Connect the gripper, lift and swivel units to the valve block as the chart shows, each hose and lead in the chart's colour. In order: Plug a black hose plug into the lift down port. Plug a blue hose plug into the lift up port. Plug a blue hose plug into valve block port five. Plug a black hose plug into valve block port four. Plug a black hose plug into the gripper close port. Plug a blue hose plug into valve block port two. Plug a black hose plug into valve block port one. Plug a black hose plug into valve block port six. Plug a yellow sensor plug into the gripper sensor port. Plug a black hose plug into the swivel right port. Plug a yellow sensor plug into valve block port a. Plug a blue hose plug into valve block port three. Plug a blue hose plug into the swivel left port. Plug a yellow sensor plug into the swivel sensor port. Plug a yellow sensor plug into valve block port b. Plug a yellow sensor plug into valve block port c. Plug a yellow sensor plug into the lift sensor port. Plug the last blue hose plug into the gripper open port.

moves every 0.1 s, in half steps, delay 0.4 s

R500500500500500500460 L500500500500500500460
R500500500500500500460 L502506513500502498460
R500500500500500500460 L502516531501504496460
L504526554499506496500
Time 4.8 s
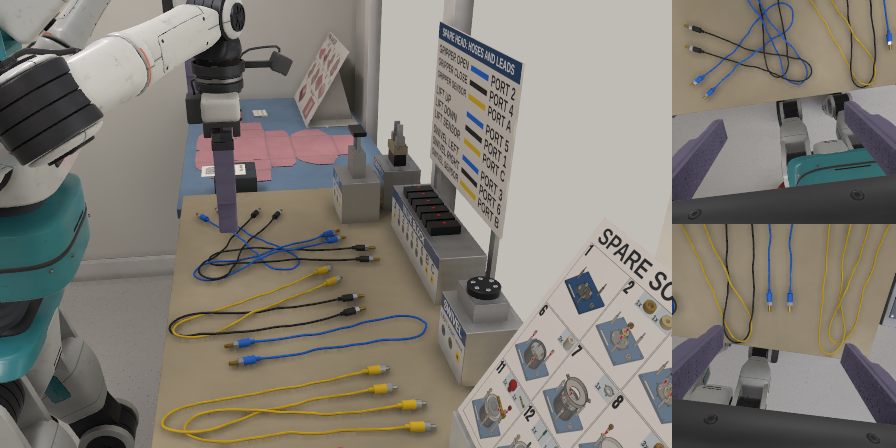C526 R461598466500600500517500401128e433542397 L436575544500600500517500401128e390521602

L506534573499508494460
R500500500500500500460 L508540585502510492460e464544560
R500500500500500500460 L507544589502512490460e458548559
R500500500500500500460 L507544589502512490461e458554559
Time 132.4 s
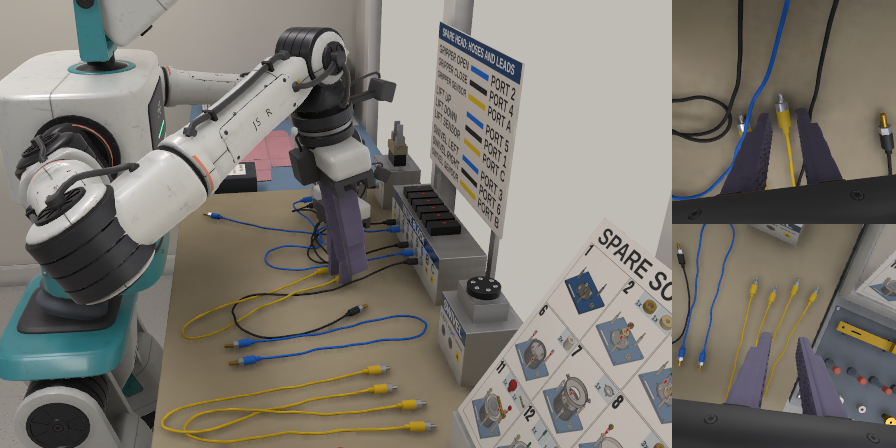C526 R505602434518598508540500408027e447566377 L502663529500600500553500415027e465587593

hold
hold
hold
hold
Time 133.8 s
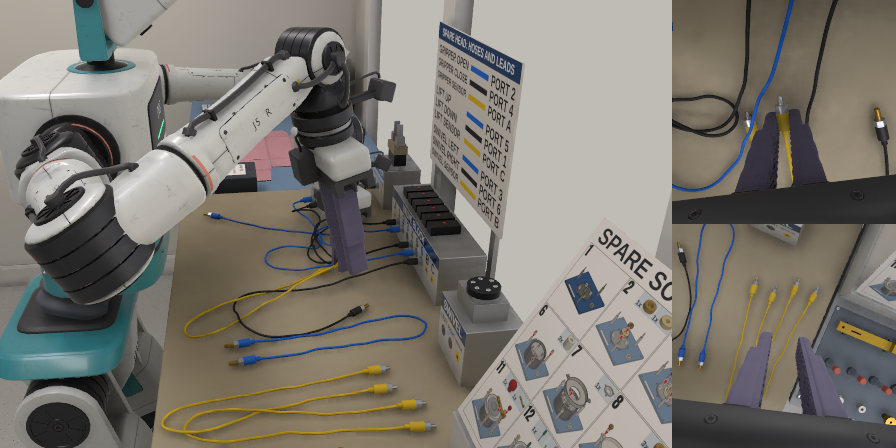C526 R505602434519598508540500408027e447566377 L503656531500600500552500415012e465583596

L543500598495522495500e476496537
L543500598496522497500
L539494596496520497500
L534486589496518497500
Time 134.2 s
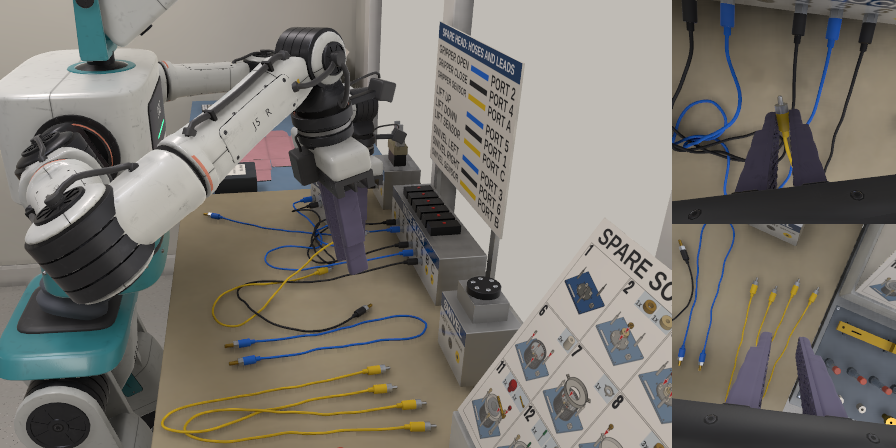C526 R505602434518598508540500408027e447566377 L511650549501600495539495408012e458581607

L525468571496512497500
L514456553498508498500
L503452545
L499452544
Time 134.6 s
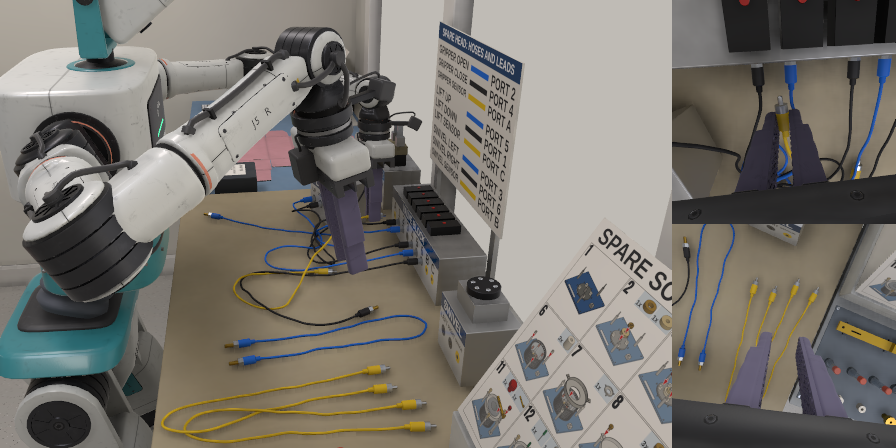C526 R505602434519598508540500408027e447566377 L521649573501599490522490403012e453581615

L494458550500502500500
L491470557
L490484561
L490498563e479494519
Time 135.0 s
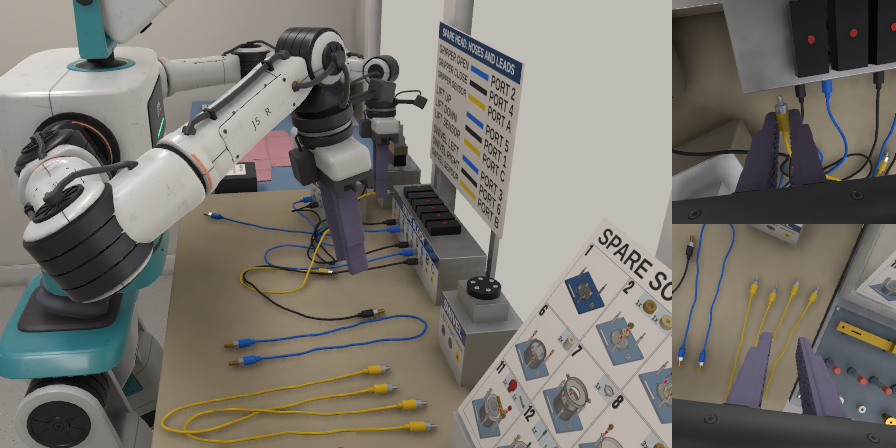C526 R505602434518598508540500408027e447566377 L524641584502599488517488402012e451578617

L490512561e481498517
L491526557
L492540549
L493548543
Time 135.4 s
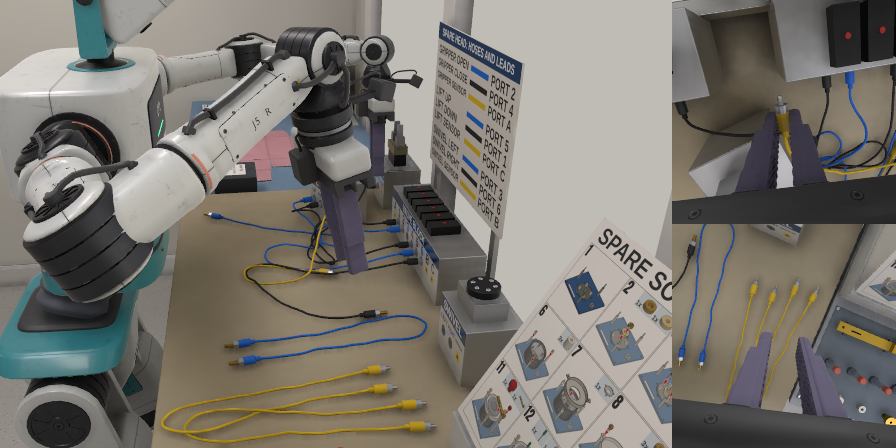C526 R505602434519598508540500408027e447566377 L522634596502599488516488402012e447576621

L493548539
L494546536
L495548530
L496546524
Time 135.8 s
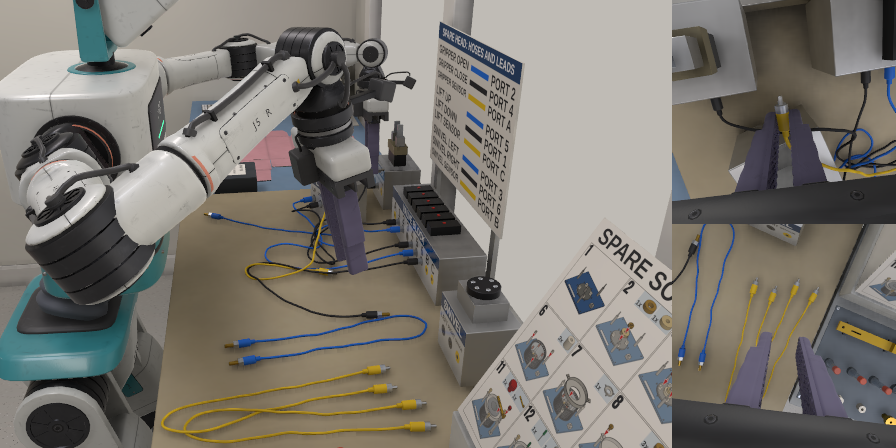C526 R505602434518598508540500408027e447566377 L520639608502599488516488402012e444577624

L499542516
L498536510
L499522504
L500508502
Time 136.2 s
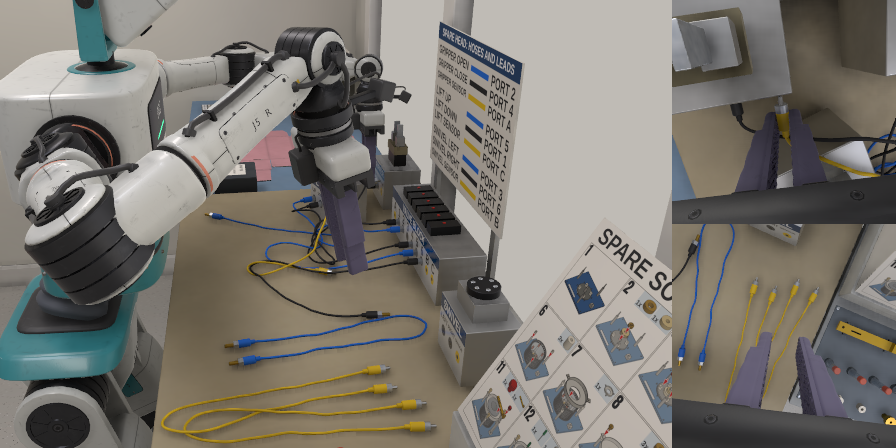C526 R505602434519598508540500408027e447566377 L518649616502599488516488402012e442582625

hold
hold
hold
L504500501502498498500
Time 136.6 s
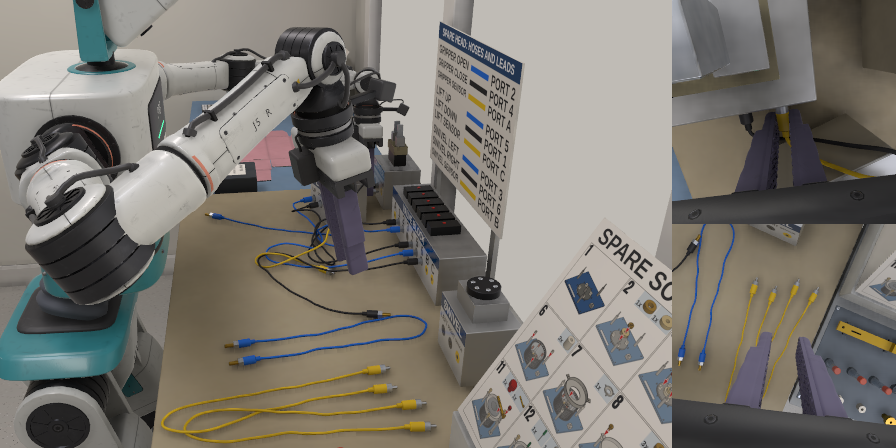C526 R505602434518598508540500408027e447566377 L518656618502599488516488402012e442585625

L506498503503498496500
L506498503
L506500501
L510502502
